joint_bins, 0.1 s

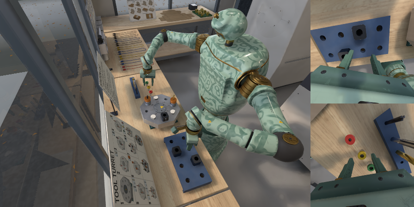R joints 97 57 -99 108 112 -94 11, 478 -281 866, 1 0 -100, 94 -35 1, 52. L joints 110 68 -105 123 120 -99 62, 420 305 924, 1 -1 -100, -38 -93 1, 52. Torso joints 270. Base. Camera 674 628 1621, -18 -66 -73, -96 29 -3

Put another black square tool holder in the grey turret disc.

128 128 128 128 128 128 128 122 127 139 127 127 126 128 137 120 128 128 128 128
